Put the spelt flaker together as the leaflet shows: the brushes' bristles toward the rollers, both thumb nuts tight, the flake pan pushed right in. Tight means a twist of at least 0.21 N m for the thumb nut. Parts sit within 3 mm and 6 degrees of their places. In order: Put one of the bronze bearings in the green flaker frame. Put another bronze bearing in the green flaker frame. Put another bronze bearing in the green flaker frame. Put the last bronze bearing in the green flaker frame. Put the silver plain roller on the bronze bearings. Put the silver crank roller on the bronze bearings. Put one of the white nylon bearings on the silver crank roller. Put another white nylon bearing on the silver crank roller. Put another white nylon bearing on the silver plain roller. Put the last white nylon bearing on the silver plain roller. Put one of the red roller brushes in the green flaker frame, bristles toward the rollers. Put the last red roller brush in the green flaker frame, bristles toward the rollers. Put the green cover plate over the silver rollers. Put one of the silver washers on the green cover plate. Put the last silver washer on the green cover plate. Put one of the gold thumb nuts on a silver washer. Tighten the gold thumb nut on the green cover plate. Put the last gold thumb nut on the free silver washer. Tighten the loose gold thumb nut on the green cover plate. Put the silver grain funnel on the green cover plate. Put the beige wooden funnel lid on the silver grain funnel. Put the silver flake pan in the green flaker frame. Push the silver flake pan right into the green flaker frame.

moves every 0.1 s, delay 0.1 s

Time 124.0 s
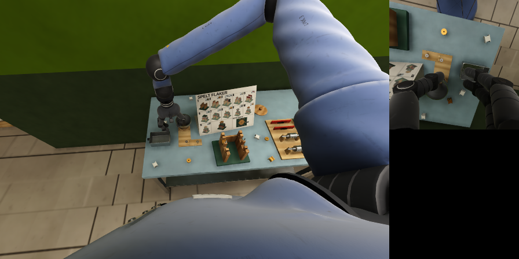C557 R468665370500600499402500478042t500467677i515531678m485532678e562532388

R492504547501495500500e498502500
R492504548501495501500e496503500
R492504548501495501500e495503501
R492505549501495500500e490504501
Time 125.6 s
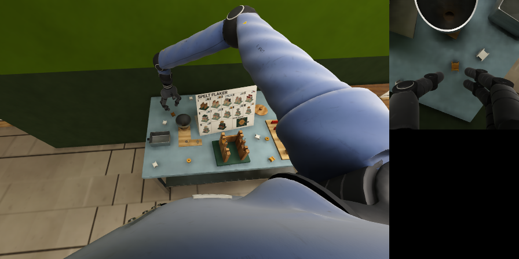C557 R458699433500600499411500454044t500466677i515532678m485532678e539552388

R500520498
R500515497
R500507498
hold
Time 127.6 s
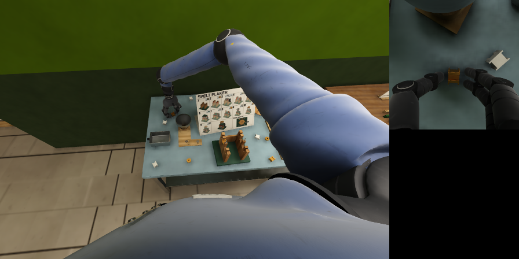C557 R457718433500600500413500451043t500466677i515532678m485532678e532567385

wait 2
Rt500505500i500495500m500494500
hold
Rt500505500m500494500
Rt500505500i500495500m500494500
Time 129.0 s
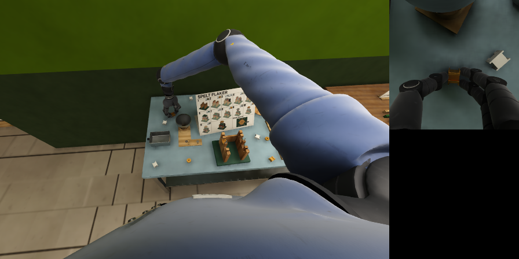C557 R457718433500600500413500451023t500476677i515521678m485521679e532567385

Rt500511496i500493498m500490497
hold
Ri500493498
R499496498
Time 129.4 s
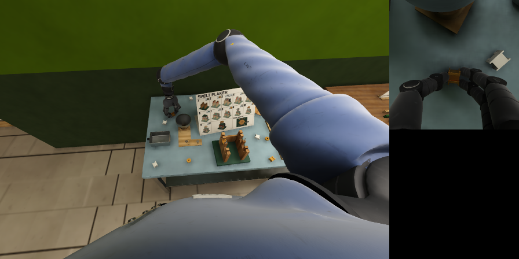C557 R457718433500600500413500451021t500478676i515521678m485520678e532567385

R499492498
R499488499
R499484499
R499479499
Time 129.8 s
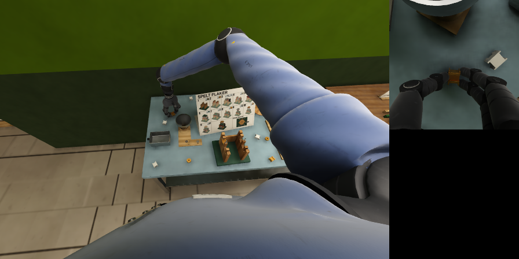C557 R457716433500600500413500451020t500478676i515521678m485520678e533566386

R500475499
R500470499500500500500
R500465499e504478503
R500462496e505474502
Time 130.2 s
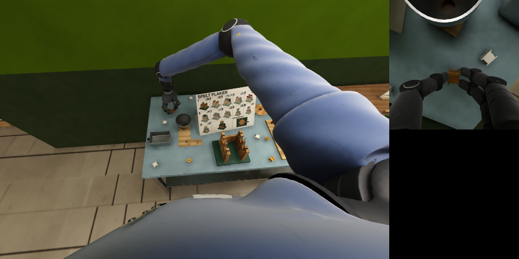C557 R457706433500600500413500451020t500477676i515521678m485520678e537559387

R501460492500501500500
R503459486500503500500
R505462477499504500500
R506464473499504499500
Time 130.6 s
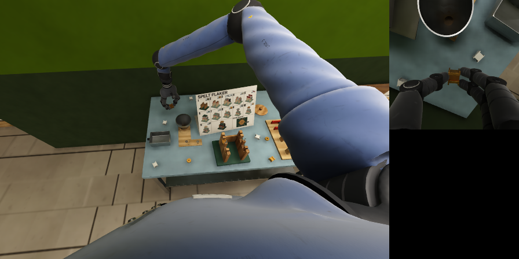C557 R458690430499600501412500453020t500477676i515521678m485520678e543547388

R506465471499504499500e515478500
R507468470499504499500e518479500
R509472468499504500500e520483499
R514480466499504500500e522489499
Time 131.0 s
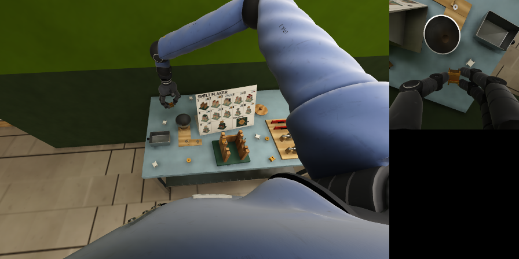C557 R461675418500600501409500458020t500478676i515521678m485520678e552536388

R519488463499504499500e524495499
R522491462499504499500e525496499
R523494461499504500500e526497498
R522493461499503500500
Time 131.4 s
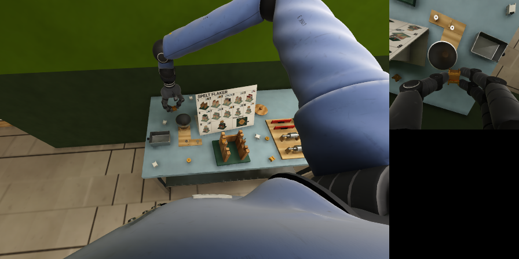C557 R468668403500600501407500464020t500478676i515521678m485520678e563531388

R522493461499503499500
R522493461499503499500
R522494462499503500500e523499497
R522494462499504500500e523498497
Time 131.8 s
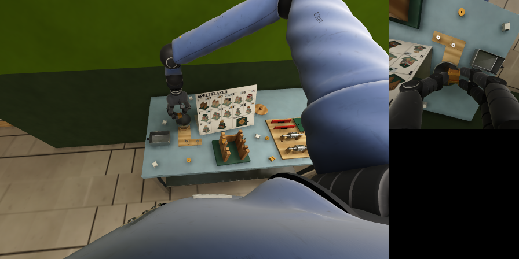C557 R478665387500600501405500468020t500478676i515521678m485520678e574529387

R522494462499504499500e520499497
R524495464499503499500e522501496
R526496468499503500500e525500494
R532496477500503500500
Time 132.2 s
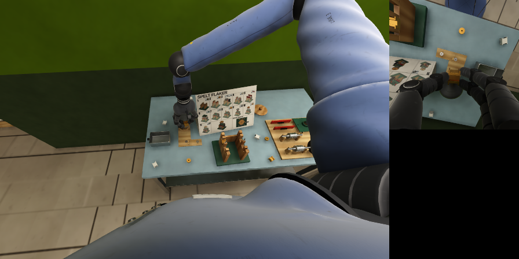C557 R488665371500600501404500473020t500478676i515521678m485520678e583529385

R538497486
R542498492499502499500
R544499494499502499500e546500485
R542499495500502500500e546499482
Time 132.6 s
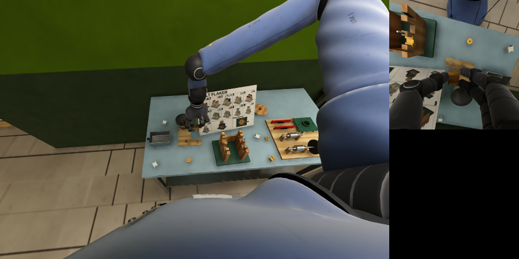C557 R504663364499600501403500477020t500478676i515521678m485520678e599529381

R542498495500502500500e547500479
R542499494499502499500e548503478
R542497495500502499500e548502476
R543499495500502499500e548502473
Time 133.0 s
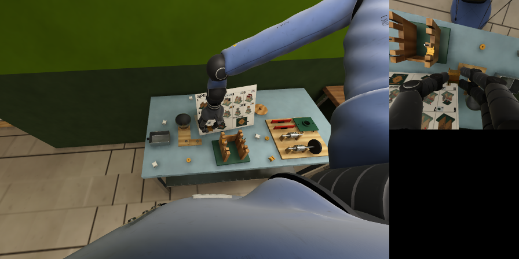C557 R523663362499600500402499480020t500478676i515521678m485520678e618528372

R544500495500502499500e549503470
R543499495500502499500e548504468
R543498494500502499500e548504465
R542499494500502500500e546506462
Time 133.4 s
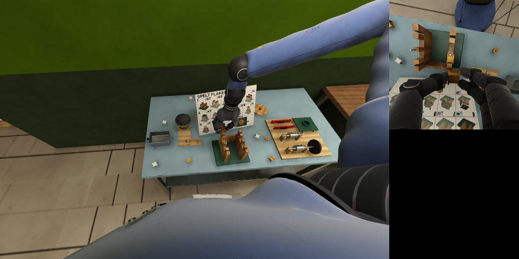C557 R542663361499600500402499483020t500478676i515521678m485520678e638529360

R540498496500502500500e546515459
R536499497500502499500e542520461
R533502497500502499500
R526505498
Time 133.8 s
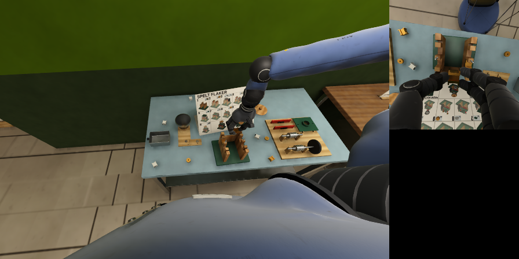C557 R559663359499600500401499486020t500478676i515521678m485520678e656535343

R520511499
R515515500
R510517500i500492497m500491497
R506517500
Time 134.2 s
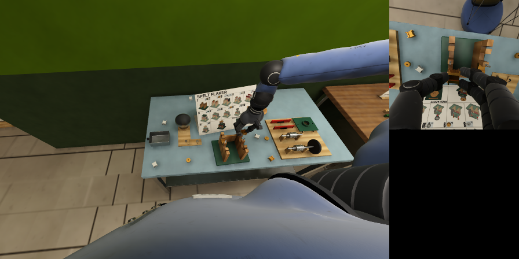C557 R569668359499600500401499486020t500478676i515521678m485520678e664539335

R503515500
R501513499e505516495
R499511499
R500509499
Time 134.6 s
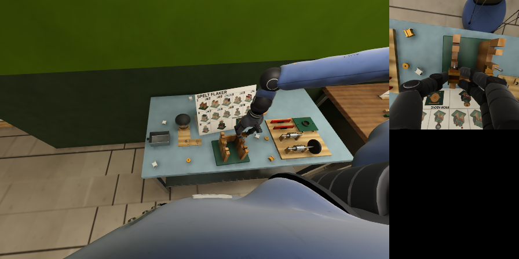C557 R571676359500600500401500486020t500477676i515521678m485520678e665544334

R499506499
R499502498
R499500498
hold
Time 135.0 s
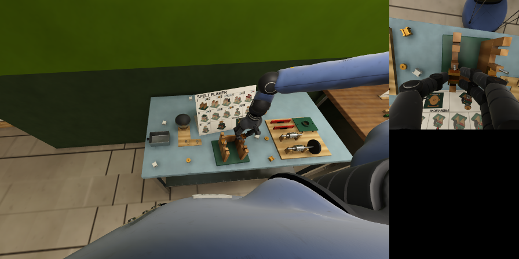C557 R571680359500600500401500486020t500477676i515521678m485520678e664547334

hold
hold
R499498499500501500500
R499499499500502500500
R498500498
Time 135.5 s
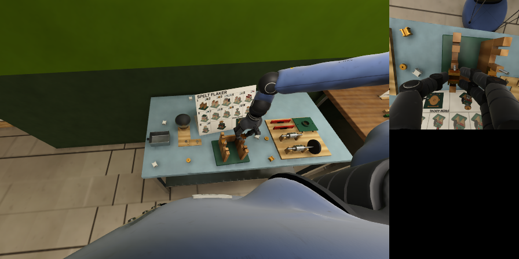C557 R571680359500600500401500487020t500477676i515521678m485520678e664547334

R498501498
R499502499500500499500
R499502499
R499503499
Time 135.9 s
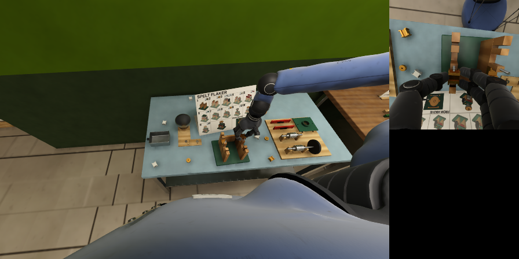C557 R571681359500600500401500488020t500477676i515520678m485520678e664547335

R499498499
hold
hold
hold
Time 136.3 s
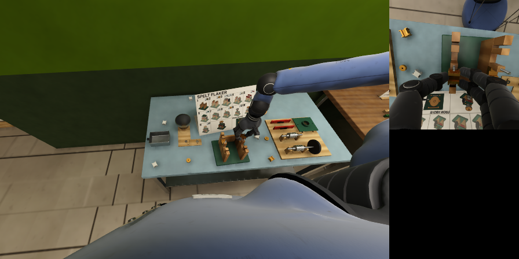C557 R571681359500600500401500488020t500477676i515520677m485520678e664547335

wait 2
R499498498501500500500
R500498498
R500498498502500501500
R499497499503500501500
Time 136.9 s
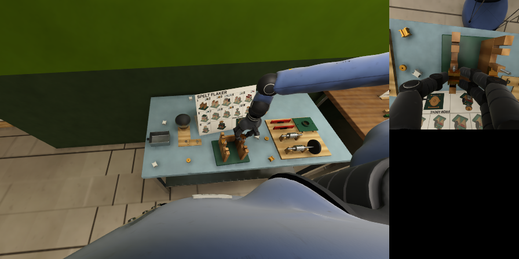C557 R571681359500600501401500488020t500477676i515520677m485520678e664547335

R500497498503499501500
R500498499503499501500
hold
R499498499502500501500
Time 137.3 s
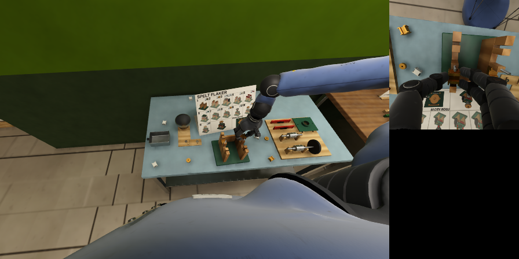C557 R571681359499600505401499487020t500477676i515520677m485520678e666548332

hold
R499498498
hold
hold
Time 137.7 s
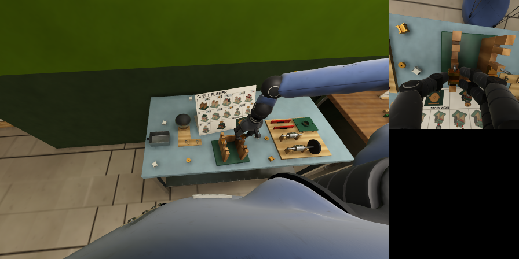C557 R571681359498600506401498487020t500477676i515520677m485520678e667548331

hold
R499499499
R499500498
R499501498
R499501499
R499501499
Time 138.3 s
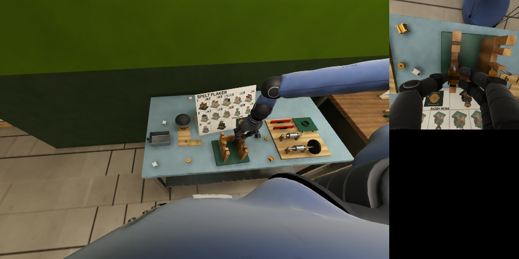C557 R571682359498600506401498487020t500477676i515520677m485520678e667549331

R499501499
R499502498
R499502498
R499502499
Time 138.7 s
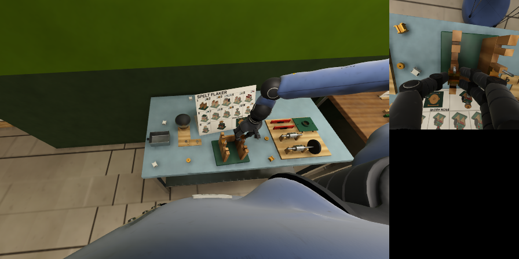C557 R571683359498600506401498487020t500477676i515520677m485520678e667549331

R499502499
R499501499
R499501499
R499502499
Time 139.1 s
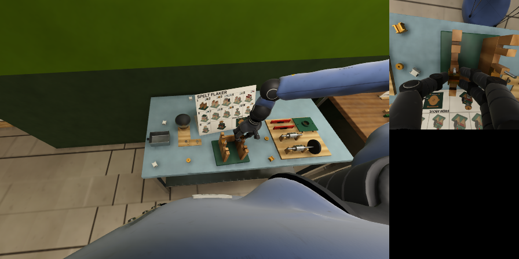C557 R571684359498600506401498487020t500477676i515520677m485520678e667550331

R499502499
R499501499
R499501498
R499502498
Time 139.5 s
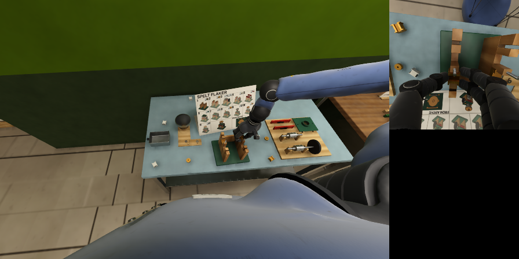C557 R571686359498600506401498487020t500477676i515520677m485520678e666550332

R499502498
R499502499
R499502499
R499502499
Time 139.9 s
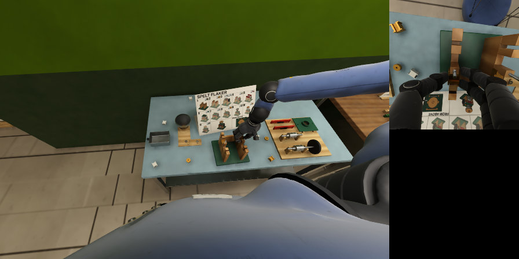C557 R571688359498600506401499487020t500477676i515520677m485520678e666551332

R499501499
R499501498
R500501498
R500502499
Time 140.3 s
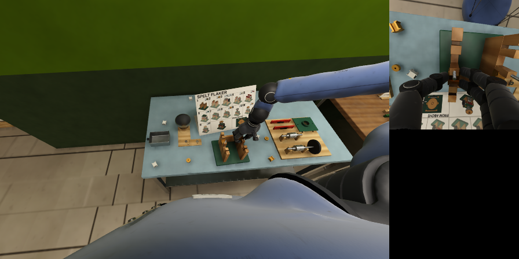C557 R571689359498600506401498487020t500477676i515520677m485520678e666552332

R499502499
R499502499
R499502499
R499502499
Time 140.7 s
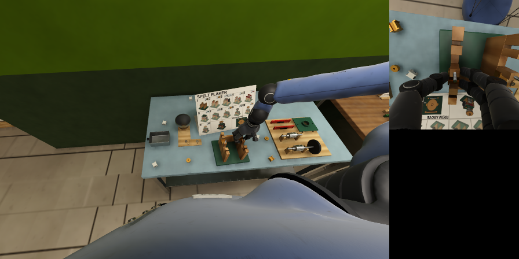C557 R571691359498600506401499487020t500477676i515520677m485520678e665553333

R499501499
R499501498
R499498499
R499498499
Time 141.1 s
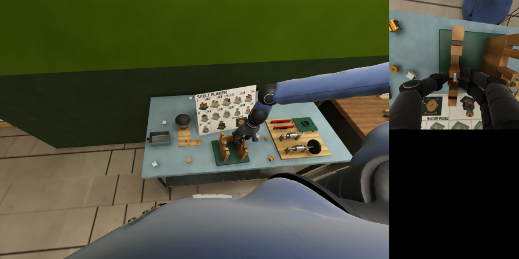C557 R571691359498600506401499487020t500477676i515520677m485520678e665553333

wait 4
Rt500506498i500495498m500494498
Rt500501500i500499500m500499500
Rt500499500i500501500m500501500
Rt500498500i500502500m500502500
Rt500497500i500504500m500504500
Rt500495500i500506500m500507500
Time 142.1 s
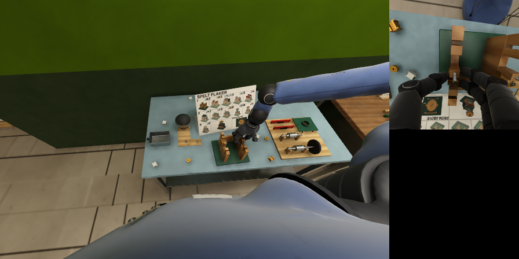C557 R571691360498600506401498487024t500475677i515522678m485522679e665553333

Rt500491500i500508500m500510500
Rt500494500
Ri500504500
Rm500501499
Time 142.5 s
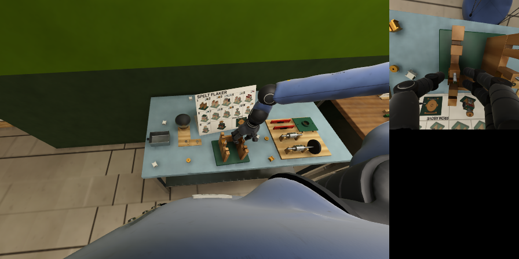C557 R571691359498600506401498487040t500467677i515530678m485531679e665553333

Ri500501500
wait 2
R499494499500500499500
R499488499499500499500
R499482499
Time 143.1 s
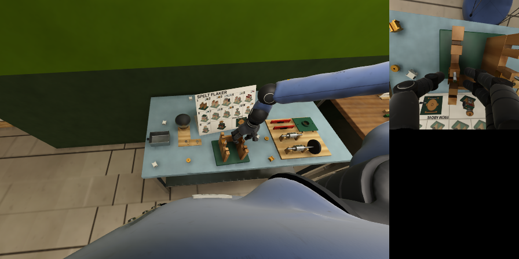C557 R571690360498600506401499487041t500467677i515531678m485531678e665553333

R499478499498500499500
R499472499498500499500
R498467499497500499500
R500464499497502498500
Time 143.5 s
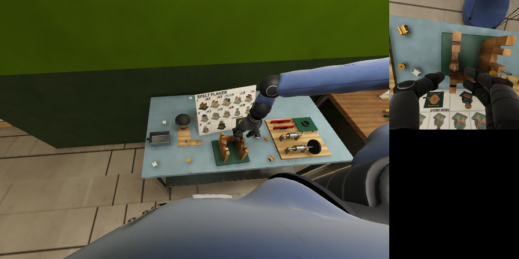C557 R571680359499600504401499487041t500467677i515531678m485531678e666549332

R504466498497504498500
R513478495498509499500e511490484
R522490492499514499500e518496474
R528499490499516500500e521502468
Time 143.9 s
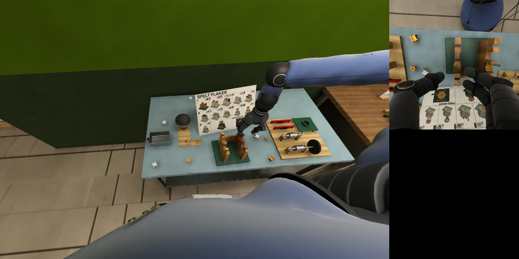C557 R575669358500600501400500497041t500467677i515531678m485531678e669544328

R530503489499518500500
R529504490500518499500
R528503490500518499500
R528503490500518500500
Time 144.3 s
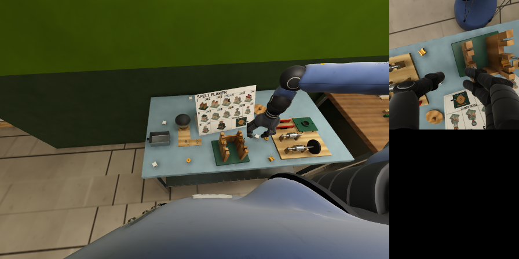C557 R588670354500600500403501523041t500467677i515531678m485531678e677546314

R528503489500518500500
R529504489501518499500
R529506489501518499500
R528512488500518500500
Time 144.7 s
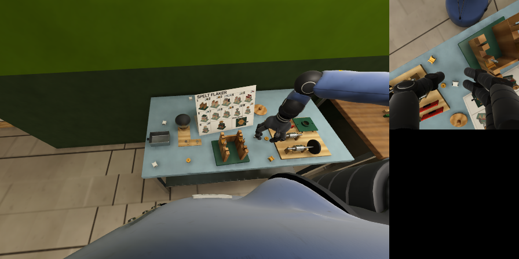C557 R601673350500600500413500549041t500467677i515531678m485531678e684548299

R526518487500518500500
R526522486500518499500
R524524485500518499500
R523524486501517500500
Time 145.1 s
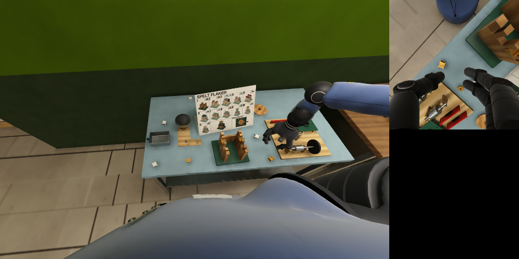C557 R612681345501600499429501571041t500467677i515531678m485531678e688550286

R522524487501516500500t500499500i500501500m500501500
R519524488501514500500
R514524492501510500500i500502500
R508524495500506500500t500499500m500501500
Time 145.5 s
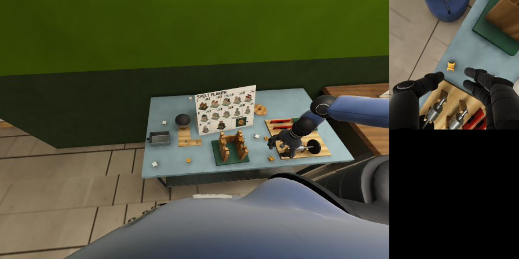C557 R621693340500600500447500585043t500467677i515532678m485532678e690551279

R504523498500503500500t500499500m500501500
R501520498t500499500
R499516498m500501500
R499512498
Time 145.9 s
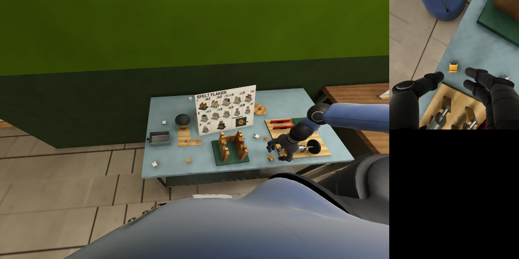C557 R623703339500600499450501587045t500466677i515533678m485533678e689552282

R499508499
R499504499
hold
hold
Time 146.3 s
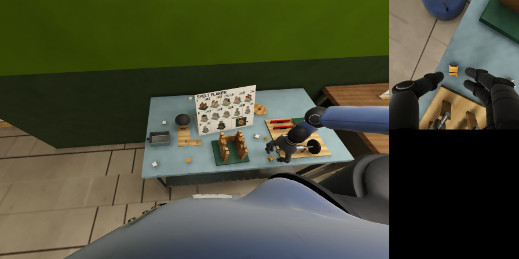C557 R623707339500600499450501587045t500466677i515533678m485533678e688553285

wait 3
R499498499
hold
hold
R499500499
R500503499t500501500
R500506499
